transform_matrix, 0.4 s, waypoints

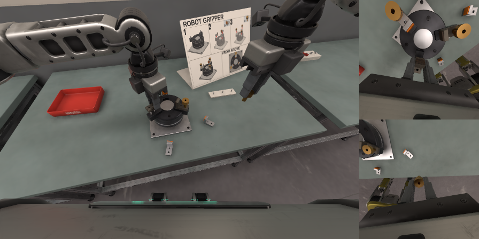R 361 -189 1072, 0 0 -100, 39 -92 0, 24. L 391 87 990, 0 0 -100, -74 -67 0, 21. Base. Head 0 55. Camera 112 0 1292, 57 0 -82, 0 -100 0
right matrix: 0.919 0.394 -0.003 0.361 0.394 -0.919 0.002 -0.189 -0.002 -0.004 -1.000 1.072; gripper: 0.024
left matrix: 0.674 -0.739 0.003 0.391 -0.739 -0.674 -0.005 0.087 0.006 0.001 -1.000 0.990; gripper: 0.021
base: 0.000 0.000 0.000
head: 0.001 0.961

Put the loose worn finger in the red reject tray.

right gripper: 0.018
left matrix: 0.770 -0.639 -0.003 0.394 -0.639 -0.770 -0.005 0.131 0.001 0.006 -1.000 1.013; gripper: 0.000
